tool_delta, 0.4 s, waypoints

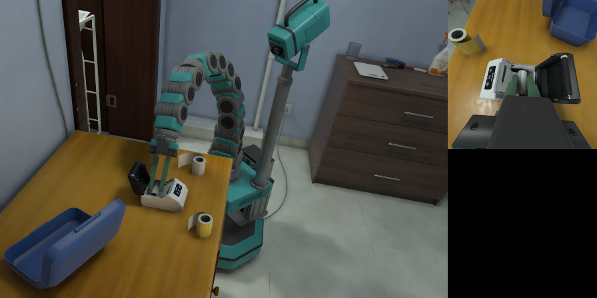R -102 731 846, -7 75 -66, -99 0 11, 20. Camera 1539, 8 56 83, 99 -14 0

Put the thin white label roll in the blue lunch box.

R540509455497505502494
